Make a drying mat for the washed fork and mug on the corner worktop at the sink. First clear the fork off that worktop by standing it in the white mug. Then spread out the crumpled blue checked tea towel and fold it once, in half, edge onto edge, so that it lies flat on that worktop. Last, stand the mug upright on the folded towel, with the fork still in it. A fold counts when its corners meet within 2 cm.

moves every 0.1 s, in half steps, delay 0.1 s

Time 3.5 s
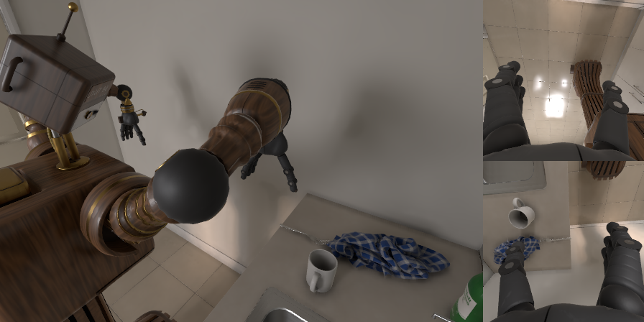C527 R516587392500600500419500559126t500425645i523574647m500574647r477574647e481542315 L359607527500600500581500441126t500576645i523426647m500426647r477426647e300522472

hold
Ri500503499r500503499
Ri500511495r500511495
Ri500517491r500517491
Ri500519489r500519489
Ri500514491r500514491
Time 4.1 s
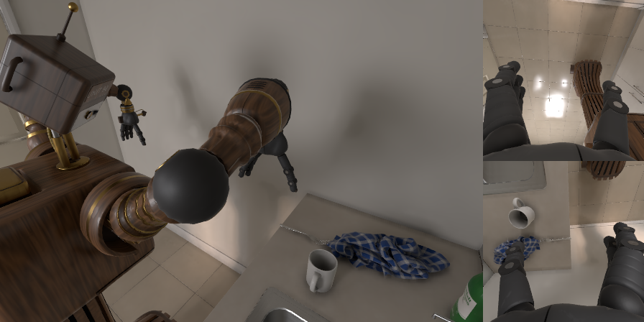C527 R516587392500600500419500559126t500425645i523588640m500574647r477588640e481542315 L359607527500600500581500441126t500576645i523426647m500426647r477426647e300522472

Ri500512491r500512491
Ri500509493r500509493
hold
Rt500501500i500504497m500499500r500504497
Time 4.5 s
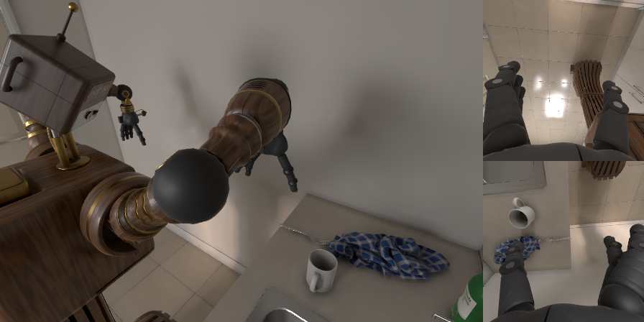C527 R516587392500600500419500559126t500424645i523601631m500574647r477601631e481542315 L359607527500600500581500441126t500576645i523426647m500426647r477426647e299522472

R502502501500498500500t500509500m500491500
R505506504500494500500t500512500m500488500
R511514505502488501500t500511500m500489500
R517520507503482500500t500509499m500490499
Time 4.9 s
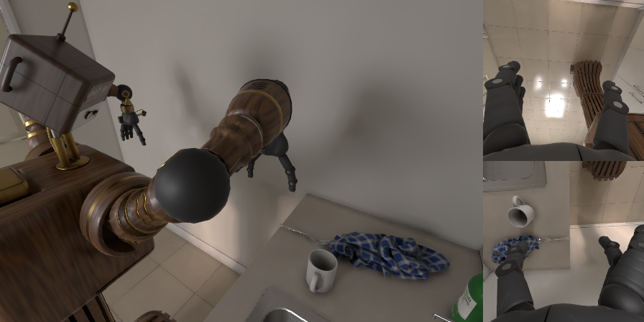C527 R518588393500600500416500555110t500435645i523603629m500562647r477603629e482543315 L359607527500600500581500441126t500576645i523426647m500426647r477426647e300522472

R522528511503474500500t500508499m500489499
R528534513503468500500t500507500m500489500
R530538517503466500500t500506500m500488500
R531538518504464501500t500507500m500487500
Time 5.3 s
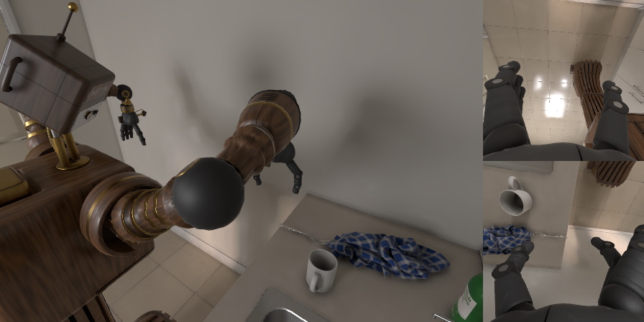C527 R523596396499600502406499534090t500442645i523603629m500550647r477603629e487547317 L359607527500600500581500441126t500576645i523426647m500426647r477426647e300522472

R533538519504464501500t500508500m500488500
R533540516503464500500t500509500m500488500
R533540516503464500500t500509500m500488500
R531540518506464499500t500509500m500488500
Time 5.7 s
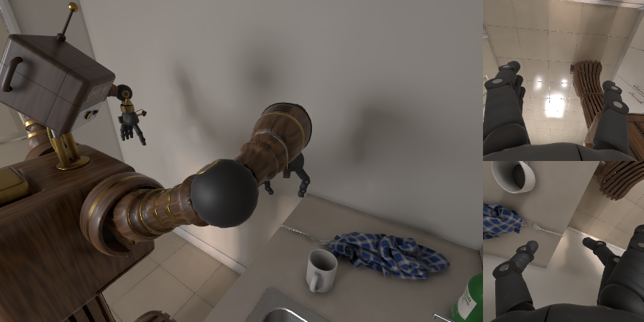C527 R531605400497600505400497506067t500450645i523603629m500536647r477603629e492549322 L359607527500600500581500441126t500576645i523426647m500426647r477426647e300522472

R531540518506464499500t500509500m500488500
R533540516503464500500t500509500m500495500
R533538516503464500500t500510500m500495500
R533538519504464501500t500511500m500497500
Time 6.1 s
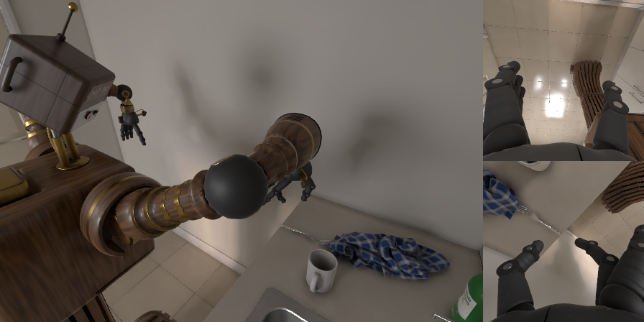C527 R538614404495600506403497478048t500460645i523603629m500526647r477603629e496549327 L359607527500600500581500441126t500576645i523426647m500426647r477426647e300522472

R533540519506462499500t500512500
R531540518506462499500t500512500
R533538516503464500500t500504499i500499501m500492498r500499501
R533538516503464500500t500512496i500496504m500479493r500496504
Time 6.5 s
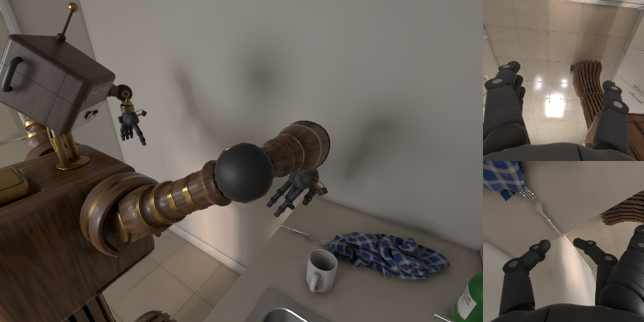C527 R546623408492599508413497451033t500472645i523603629m500522646r477603629e499548337 L359607527500600500581500441126t500576645i523426647m500426647r477426647e300522472

R531540518506464499500t500504499i500499500m500497499r500499500
R531540518506464499500t500511497i500498501m500491497r500498501
R531542515503466500500t500499502i500503497m500512504r500503497
R527544514503472500500i500502498r500502498
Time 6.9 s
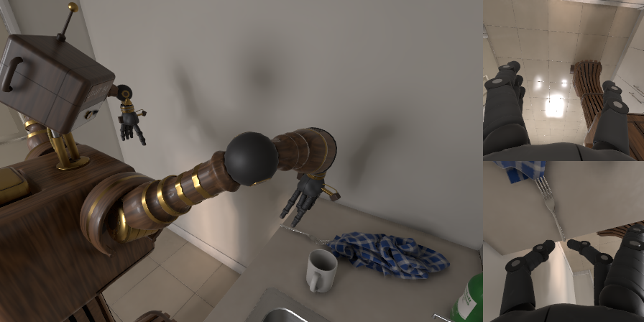C527 R553633412490599508430498429016t500479643i523597634m500513644r477597634e503548348 L359607527500600500581500441126t500576645i523426647m500426647r477426647e300522472

R521544513503478500500t500496502i500502498r500502498
R514546508503484500500i500503498r500503498
R508544503503490500500i500503498r500503498
R503538500i500504497r500504497
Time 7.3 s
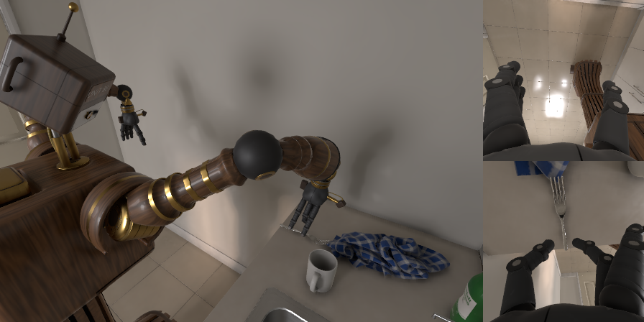C527 R556643414488599508440500420029t500476645i523599632m500522647r477599632e506551355 L359608527500600500581500441126t500576645i523426647m500426647r477426647e300522472

R501528498501498498500i500504497r500504497
R500518500
R499510502
Ri500502498
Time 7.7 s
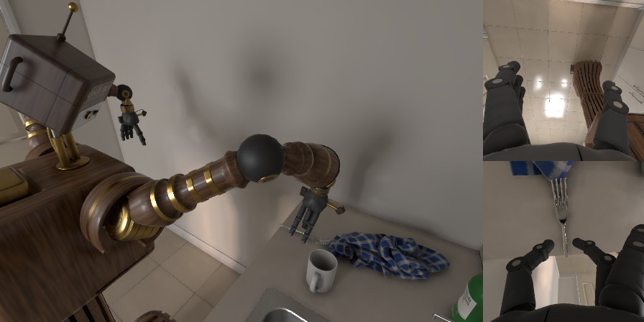C527 R556648414489599509441500419029t500476645i523601631m500522647r477601631e507553356 L359607527500600500581500441126t500576645i523426647m500426647r477426647e300522472

Rr500502498
hold
Rt500501500m500499500
R498502499t500502499i500502498m500498499
R500506500t500507498i500500499m500489497r500500499
R500514500t500504500i500502498m500496500r500502498
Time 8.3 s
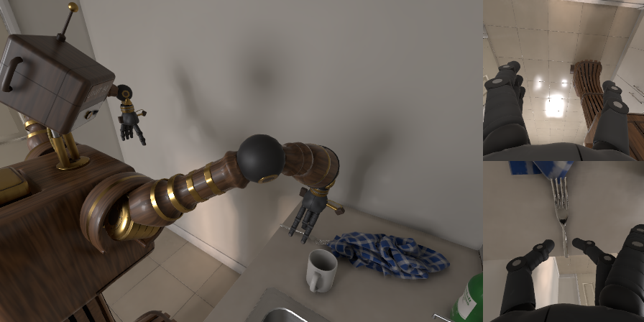C527 R556648414489599509441500419025t500477644i523600631m500520646r477600631e507553356 L359607527500600500581500441126t500576645i523426647m500426647r477426647e300522472

R501522498t500506498i500501499m500491497r500501499
R501528498t500513496i500499500m500482493r500499500
R500534500t500502500i500503497m500497500r500503497
R498534499t500505499i500501499m500493499r500501499
